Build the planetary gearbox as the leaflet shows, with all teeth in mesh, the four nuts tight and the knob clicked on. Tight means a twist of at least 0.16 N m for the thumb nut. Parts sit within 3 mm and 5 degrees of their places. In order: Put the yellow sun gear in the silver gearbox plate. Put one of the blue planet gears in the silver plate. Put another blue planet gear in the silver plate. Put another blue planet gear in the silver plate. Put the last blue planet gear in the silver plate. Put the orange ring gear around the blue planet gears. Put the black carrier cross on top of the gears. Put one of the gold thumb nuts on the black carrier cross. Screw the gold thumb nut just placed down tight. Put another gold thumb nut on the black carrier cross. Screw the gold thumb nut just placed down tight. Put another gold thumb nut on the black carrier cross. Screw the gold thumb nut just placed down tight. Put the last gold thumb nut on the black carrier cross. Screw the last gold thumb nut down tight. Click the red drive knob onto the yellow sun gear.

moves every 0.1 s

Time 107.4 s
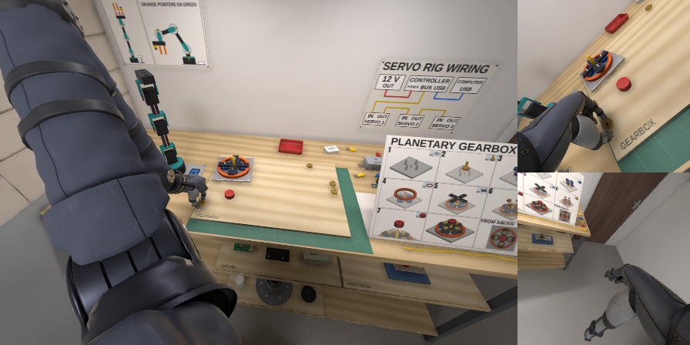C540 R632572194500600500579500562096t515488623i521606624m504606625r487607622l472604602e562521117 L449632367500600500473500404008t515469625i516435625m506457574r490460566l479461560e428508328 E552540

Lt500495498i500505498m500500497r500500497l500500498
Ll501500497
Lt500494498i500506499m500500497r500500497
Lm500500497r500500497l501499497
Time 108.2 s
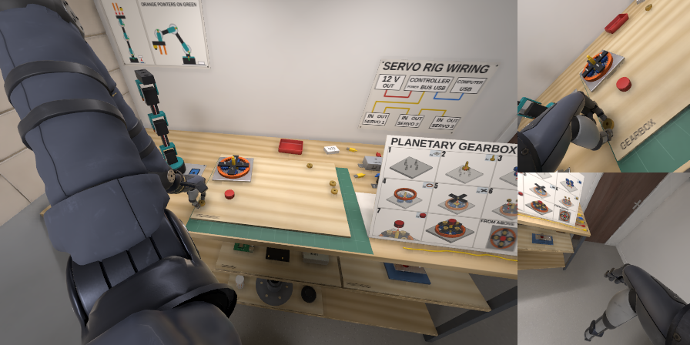C540 R632572194500600500579500562096t515488623i521606624m504606625r487607622l472604602e562521117 L449632367500600500473500404007t515468624i515436625m506456568r490460560l479460554e428508328 E552540

L499482500t500492498m500500497r500499498l500499498
L501467502500498501500i501508498m500500497l500499498
L503455505500495501500m500499498r499499498
L507456518500490500500t501491498m500499498r499499498l500499499
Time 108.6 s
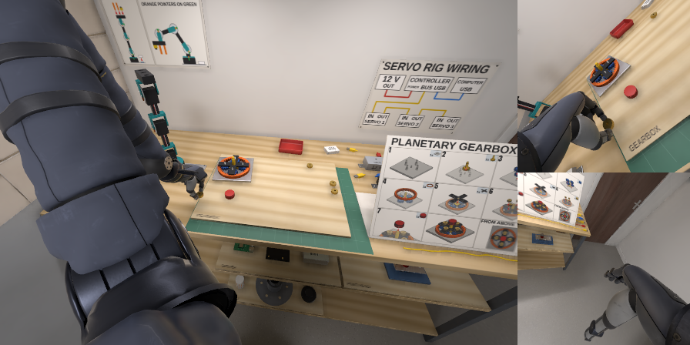C540 R632572194500600500579500562096t515488623i521606624m504606625r487607622l472604602e562520117 L449620368499600500476500403006t515467624i515436625m507456564r490459558l479459552e433497320 E552540

L512469537500485500500i501509498l500499499e548480502
L514485553500481500500r500499499e557495523
L512498545500485499500t501490497i502510497r500499499e542504524
L506501522
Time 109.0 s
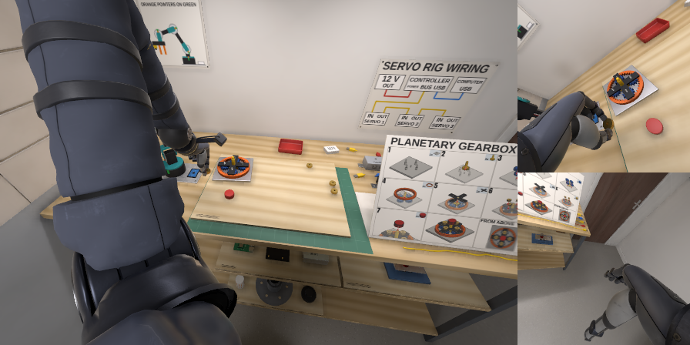C540 R632572194500600500579500562096t515488623i521606624m504606625r487607622l472604602e562520117 L454612385500600500499500400006t515467624i515436625m507455563r490458556l478458551e451493324 E552540

L500500504t501489497i502511497
Lr500499500
hold
hold
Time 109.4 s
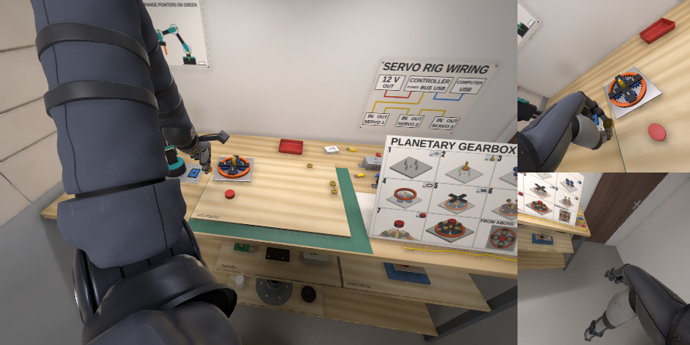C540 R632572194500600500579500562096t515488623i521606624m504606625r487607622l472604602e562521117 L455612386501600500500500400006t515467624i516436625m507455563r490457556l478458551e453494326 E552540

hold
L503499510500506500500
L507499519500512500500
L508500523500516500500e473513505
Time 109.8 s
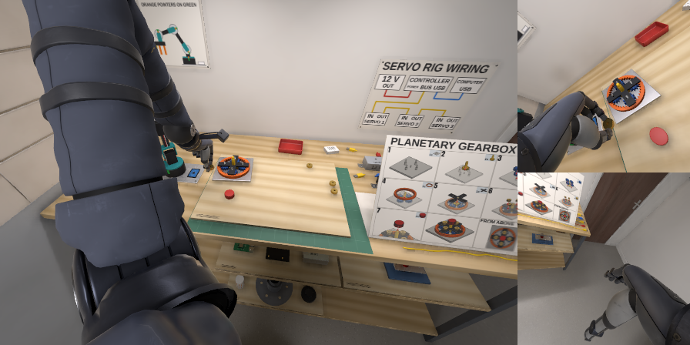C540 R632572194500600500579500562096t515488623i521606624m504606625r487607622l472604602e562521117 L456612391500600500491500400006t515467624i516436625m507455563r490457556l478458551e448496327 E552540

L508501522500518500500e465517503
L507500521500519500500
L507499521500519500500
L508499525500517500500
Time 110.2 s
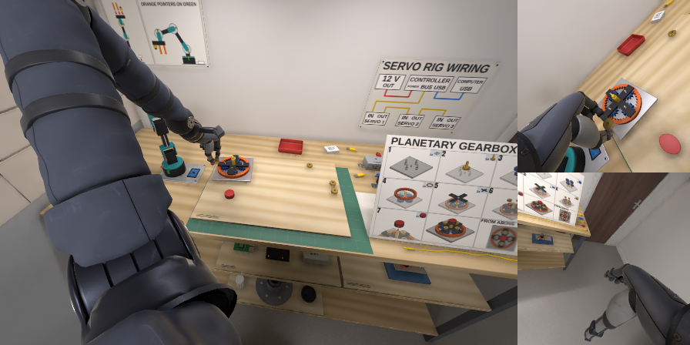C540 R632571194500600500579500562096t515488623i521606624m504606625r487607622l472604602e562521117 L459612400500600500465500406006t515467624i516436625m507455563r490457556l478458551e431505327 E552540

L510500529500514500500
L511500531500508500500
L510500529501503500500
L506499517
